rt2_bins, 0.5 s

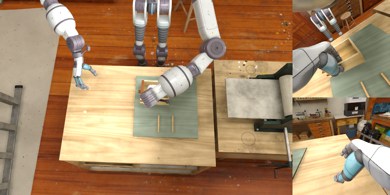R 560 -334 121, 22 51 -83, 91 -42 -1, 82, tips 21 6 153, 30 109 155, 6 109 155. L 642 78 97, 17 3 -99, 98 9 17, 2, tips 20 -48 153, 28 -70 155, 6 -71 154. Base. Camera 1197 116 1636, -34 -5 -94, -11 99 -2

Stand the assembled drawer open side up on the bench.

0 128 128 128 128 128 128 78 128 128 128 128 128 128 128 128 128 136 129 102 126 159 128 255 128 128 128 128 128 128 128 128 128 128 128 128
